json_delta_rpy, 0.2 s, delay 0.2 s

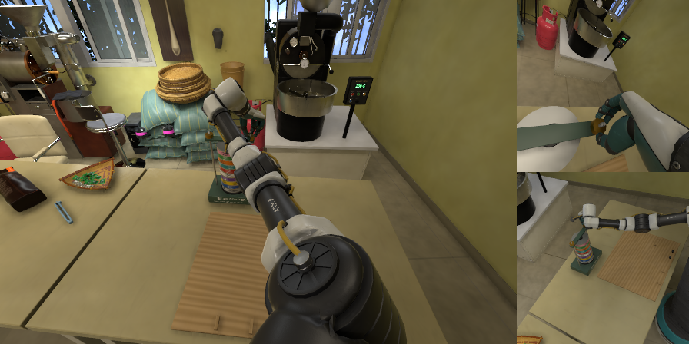R 417 -737 324, 0 0 -100, -19 -98 0, 20, tips 9 28 123, 26 63 125, 5 64 124, -10 41 56, -22 41 51. Base. Head -62 38. Camera 32 -83 748, 37 -69 -63, -88 -47 0

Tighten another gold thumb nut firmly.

{"arm": {"position": {"x": 0.4, "y": -0.4, "z": 9.6}, "grip": 0.26, "thumb": {"thumb_x": -4.9, "thumb_y": -10.2, "thumb_z": 1.0}, "index": {"index_x": 1.9, "index_y": 6.3, "index_z": 1.0}, "middle": {"middle_x": 0.1, "middle_y": 5.6, "middle_z": 1.2}}}
